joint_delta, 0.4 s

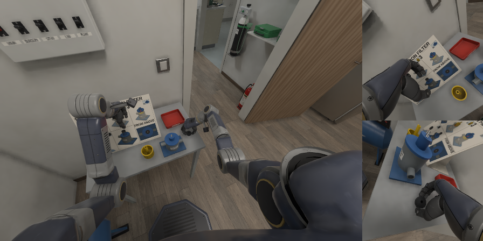R joints 15 37 -9 43 43 -76 -90, 556 -192 19, 0 0 -100, 31 95 0, 34, tips 16 23 124, 24 71 125, 6 71 125, -10 43 56, -22 42 51. L joints -5 36 -5 107 -3 -107 8, 516 144 306, 0 0 -100, -100 0 0, 44, tips 15 -17 124, 24 -76 125, 7 -76 125, -10 -40 66, -21 -39 60. Torso joints 695. Base. Camera 108 -19 750, 61 -16 -78, -25 -97 0

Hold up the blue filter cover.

R516476501666482402604510t500494500i500505500m500504500r500498506l501498505 L401450447460435569626501t500500500i500500500m500500500r500500500l500500500 B500500500
